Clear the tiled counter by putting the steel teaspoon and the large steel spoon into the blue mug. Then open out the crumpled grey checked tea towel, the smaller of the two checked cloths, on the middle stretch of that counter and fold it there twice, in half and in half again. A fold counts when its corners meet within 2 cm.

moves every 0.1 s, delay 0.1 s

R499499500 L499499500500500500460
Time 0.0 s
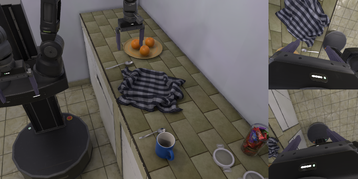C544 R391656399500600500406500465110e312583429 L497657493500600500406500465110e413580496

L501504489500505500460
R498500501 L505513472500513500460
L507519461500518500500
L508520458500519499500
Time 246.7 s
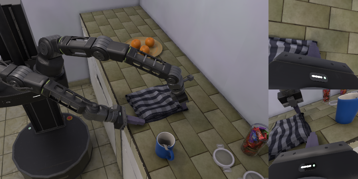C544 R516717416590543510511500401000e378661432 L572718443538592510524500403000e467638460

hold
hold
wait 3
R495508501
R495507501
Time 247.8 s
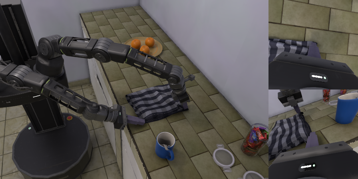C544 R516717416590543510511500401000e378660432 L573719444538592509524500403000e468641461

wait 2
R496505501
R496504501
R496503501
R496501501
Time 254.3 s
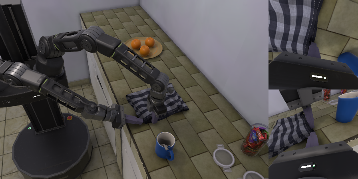C544 R514717417589544510512500401000e378655431 L530720420500600500538500407000e458623454

R501506501
hold
hold
hold
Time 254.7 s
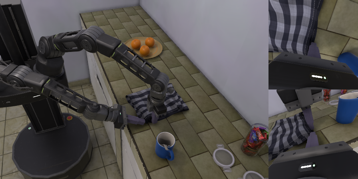C544 R516717417589544510512500401000e378661433 L530720420500600500538500407000e458623454

L497492499
L495483498
L490486496
L485497495
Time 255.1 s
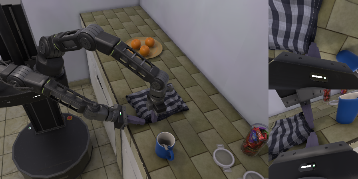C544 R517717417589544510512500401000e378661433 L528716419500600500538500407000e457620455

L488504496
L494508498
L498509500
L498508500
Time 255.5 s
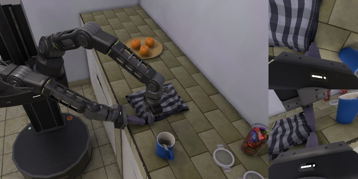C544 R517717417589543510512499401000e378661433 L525718417500600500538500407000e455618454

L498505500
hold
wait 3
L497502500
L494502500
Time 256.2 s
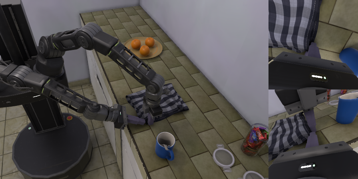C544 R517717417590543510512499401000e378661433 L525720417500600500538500407000e455619454

L493502500
L493502500
hold
L496502500
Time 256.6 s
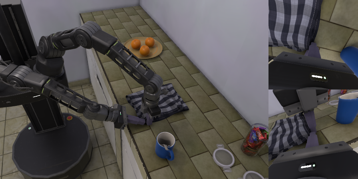C544 R517717417590543510512499401000e378661433 L523720417501600500537500407000e454617454

hold
hold
hold
R496501501
R494497500
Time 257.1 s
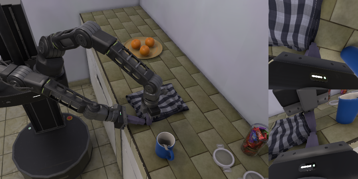C544 R517717417590543510512499401000e378661433 L523720417501600500537500407000e454617454

R489491498
R483485497
R479482498
R478484500
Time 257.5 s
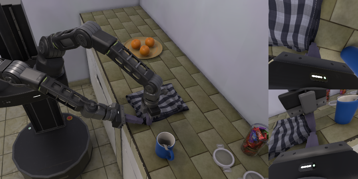C544 R513714416589544510511500401000e377649429 L523720417500600500537500407000e454617454

R485490501
R492496501
hold
hold
